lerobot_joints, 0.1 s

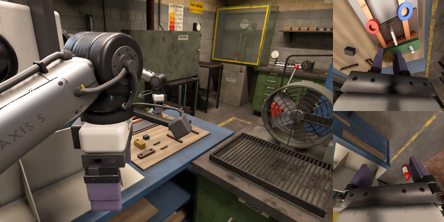R joints 38 72 -25 135 89 -110 54, 347 -356 298, 0 0 -100, 0 -100 0, 94. L joints 39 74 -59 102 73 -74 36, 424 477 84, 1 0 -100, -16 99 0, 27. Torso joints 428. Base. Camera 411 -615 510, 5 93 -37, 100 -5 3
{"right_j1.pos": 37.6, "right_j2.pos": 71.8, "right_j3.pos": -24.9, "right_j4.pos": 134.6, "right_j5.pos": 89.3, "right_j6.pos": -110.1, "right_j7.pos": 54.0, "right_grip.pos": 100, "left_j1.pos": 38.6, "left_j2.pos": 74.3, "left_j3.pos": -59.4, "left_j4.pos": 102.0, "left_j5.pos": 72.9, "left_j6.pos": -73.5, "left_j7.pos": 35.9, "left_grip.pos": 29, "t1.pos": 428.0, "forward.pos": 0.0, "left.pos": 0.0, "turn_left.pos": 0.0}

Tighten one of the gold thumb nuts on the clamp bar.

{"right_j1.pos": 37.4, "right_j2.pos": 71.9, "right_j3.pos": -24.9, "right_j4.pos": 134.7, "right_j5.pos": 89.3, "right_j6.pos": -109.9, "right_j7.pos": 54.0, "right_grip.pos": 100, "left_j1.pos": 39.2, "left_j2.pos": 74.5, "left_j3.pos": -60.3, "left_j4.pos": 102.5, "left_j5.pos": 73.2, "left_j6.pos": -73.8, "left_j7.pos": 8.8, "left_grip.pos": 23, "t1.pos": 428.2, "forward.pos": -0.1, "left.pos": 0.0, "turn_left.pos": 0.0}
